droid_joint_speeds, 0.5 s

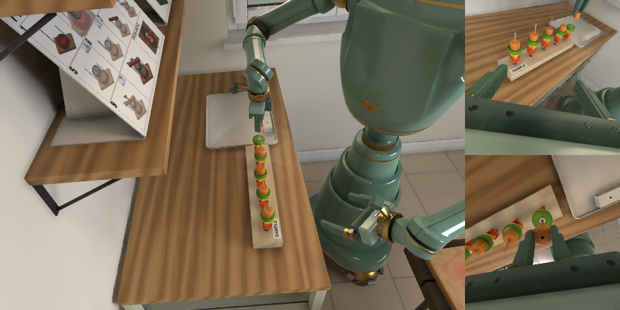R joints 41 51 -55 113 96 -114 140, 385 -257 940, 0 0 -100, -77 -63 0, 26. L joints 32 33 -28 76 128 -89 -55, 486 162 972, 5 -89 -45, -100 -5 0, 110. Torso joints 428. Camera 986 400 1719, -41 -56 -72, -77 64 -6

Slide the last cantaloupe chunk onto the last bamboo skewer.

[-0.05, -0.01, 0.01, -0.06, -0.08, 0.07, -0.08, 0.78, 0.00, 0.00, 0.00, 0.00, 0.00, 0.00, 0.00, 0.00, 0.000]
